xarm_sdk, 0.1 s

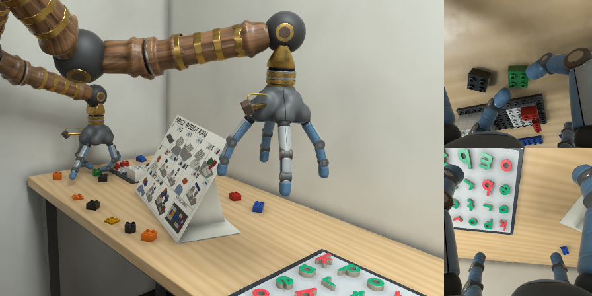R 631 26 268, 0 0 -100, 0 100 0, 195, tips 0 -110 179, 109 0 179, 0 109 179, -109 0 179. L 124 767 21, 1 0 -100, -91 41 -1, 39, tips 0 30 163, 146 0 157, 0 -29 163, -146 0 157. Base. Camera 429 -851 540, 10 96 -25, 99 -9 5
right.set_servo_cartesian([630.6, 26.1, 268.5, 179.9, 0.2, -180.0])
right.set_gripper_position(850)
right.move_thumb(0.0, -109.6, 178.9)
right.move_index(109.4, 0.0, 179.0)
right.move_middle(0.0, 109.4, 179.0)
right.move_ring(-109.4, 0.0, 179.0)
left.set_servo_cartesian([124.2, 767.4, 21.0, -179.6, -0.1, -114.0])
left.set_gripper_position(171)
left.move_thumb(0.0, 29.6, 162.7)
left.move_index(146.2, -0.1, 157.2)
left.move_middle(0.4, -29.2, 162.9)
left.move_ring(-146.0, 0.1, 157.5)
base.move(0.0, 0.0, 0.0)

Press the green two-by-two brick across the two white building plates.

right.set_servo_cartesian([630.6, 25.9, 268.4, 179.9, 0.2, -180.0])
left.set_servo_cartesian([123.9, 767.5, 21.4, -179.7, 0.0, -114.0])
left.set_gripper_position(154)
left.move_thumb(0.0, 26.6, 162.7)
left.move_index(147.0, -0.2, 156.8)
left.move_middle(0.4, -26.2, 162.9)
left.move_ring(-146.5, 0.0, 156.9)
base.move(-0.1, -0.1, 0.0)
